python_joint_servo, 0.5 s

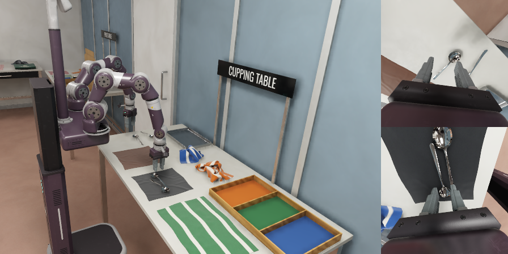R joints 24 19 63 83 15 17 -132, 353 -299 93, 0 8 -100, -100 -6 -1, 30. L joints 20 41 28 88 0 23 -85, 435 329 113, -1 0 -100, 90 43 -1, 52. Torso joints 809. Base. Camera -288 -1559 885, 52 78 -36, 84 -53 6
right.servo_j([0.418, 0.339, 1.093, 1.450, 0.265, 0.299, -2.300])
right.gripper.move(0.030)
left.servo_j([0.357, 0.720, 0.495, 1.537, -0.006, 0.396, -1.479])
left.gripper.move(0.052)
torso.move(0.809)
base.move(0.000, 0.000, 0.000)

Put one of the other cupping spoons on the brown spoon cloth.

right.servo_j([0.395, 0.262, 1.054, 1.561, 0.120, 0.273, -2.097])
right.gripper.move(0.036)
left.servo_j([0.282, 0.785, 0.480, 1.468, -0.004, 0.405, -1.740])
left.gripper.move(0.042)
